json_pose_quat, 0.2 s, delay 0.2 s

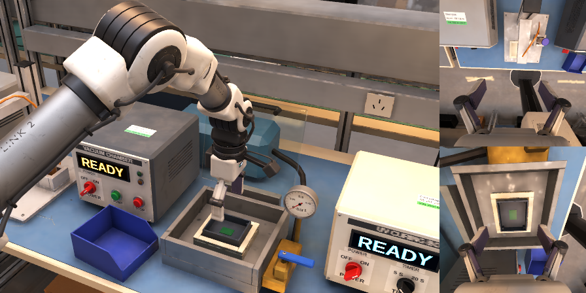R 601 -420 978, 0 0 -100, -100 0 0, 91. L 563 247 1255, 0 0 -100, 0 -100 0, 96. Camera -125 -727 1586, 79 35 -51, 42 -91 1
{"right": {"position": [0.601, -0.420, 0.978], "rotation": [0.001, -0.706, 0.708, 0.001], "gripper": 0.091}, "left": {"position": [0.563, 0.247, 1.255], "rotation": [0.000, -1.000, 0.000, 0.001], "gripper": 0.096}}

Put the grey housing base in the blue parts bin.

{"right": {"position": [0.600, -0.420, 0.974]}, "left": {"position": [0.564, 0.247, 1.255], "rotation": [0.001, -1.000, 0.000, 0.001]}}
